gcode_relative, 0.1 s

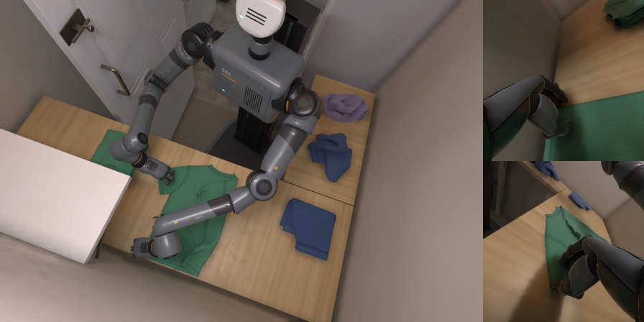R 486 -125 818, 0 3 -100, -17 98 3, 35, tips 17 21 123, 26 72 124, 6 72 124, -15 73 121. L 734 15 817, -1 1 -100, -63 77 1, 40, tips 17 -19 123, 26 -75 124, 6 -75 125, -15 -75 121. Base. Camera 607 248 1887, -32 -12 -94, -56 82 8

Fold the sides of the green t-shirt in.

T1 G91 G1 X0.6 Y-0.1 Z-0.2 A0.0 B0.0 C0.0 S35.4
T2 G91 G1 X0.3 Y-0.2 Z-0.8 A0.0 B0.0 C0.0 S40.6
